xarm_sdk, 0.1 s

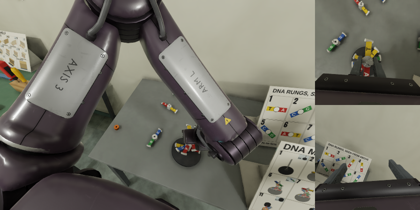R 509 -668 456, 91 36 -20, 41 -80 43, 110. L 419 20 156, 42 23 -88, 48 -88 0, 27. Base. Head 26 47. Camera 126 31 620, 61 30 -73, 44 -90 0
right.set_servo_cartesian([509.5, -668.4, 456.2, 114.4, -61.6, 89.7])
right.set_gripper_position(850)
left.set_servo_cartesian([418.5, 19.7, 155.7, 179.9, -28.9, 28.9])
left.set_gripper_position(208)
base.move(0.0, 0.0, 0.0)
head.move(26.1, 47.0)

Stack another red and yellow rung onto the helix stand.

right.set_servo_cartesian([509.4, -668.2, 456.3, 114.6, -61.7, 89.5])
left.set_servo_cartesian([418.6, 19.2, 151.1, 179.9, -28.9, 28.9])
left.set_gripper_position(0)
base.move(0.0, -0.1, 0.0)
head.move(26.0, 47.0)
